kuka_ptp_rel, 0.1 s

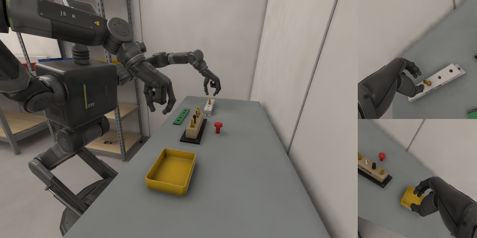R joints -24 144 53 113 98 -58 64, 496 -131 177, 0 0 -100, 99 11 -1, 26, tips 15 26 124, 24 68 125, 7 67 125, -10 40 66, -21 40 60. L joints 136 71 -118 99 82 -63 35, 552 411 96, 0 0 -100, -100 -10 0, 26, tips 15 -26 125, 24 -67 125, 6 -67 126, -10 -40 66, -22 -39 60. Torso joints 178. Base. Camera 726 -554 351, -33 85 -40, 93 36 0

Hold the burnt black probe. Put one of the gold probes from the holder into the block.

L: GRIP(25.7)
